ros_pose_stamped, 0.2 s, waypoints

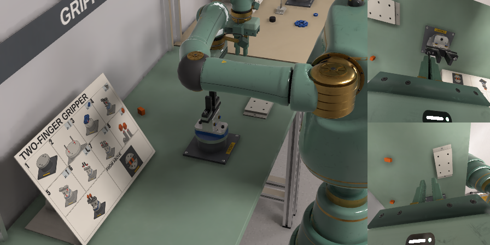R 422 -270 1045, -1 0 -100, -100 -1 1, 16. L 427 -32 1066, -1 0 -100, -1 100 0, 4. Base. Camera -87 1283 1923, 35 -74 -58, -92 -39 -6
right_pose: {position: {x: 0.4222, y: -0.2696, z: 1.0453}, orientation: {x: 0.710, y: -0.704, z: -0.001, w: 0.003}}
right_gripper: {position: 0.0157}
left_pose: {position: {x: 0.4275, y: -0.0320, z: 1.0663}, orientation: {x: 0.006, y: -1.000, z: 0.001, w: 0.003}}
left_gripper: {position: 0.0045}
base: {forward: 0.0000, left: 0.0000, turn_left: 0.000}

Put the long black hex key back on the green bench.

right_pose: {position: {x: 0.4221, y: -0.2695, z: 1.0454}, orientation: {x: 0.710, y: -0.704, z: -0.001, w: 0.003}}
left_pose: {position: {x: 0.4270, y: -0.0323, z: 1.0658}, orientation: {x: 0.002, y: -1.000, z: 0.005, w: 0.003}}
left_gripper: {position: 0.0000}
base: {forward: 0.0001, left: -0.0002, turn_left: 0.000}
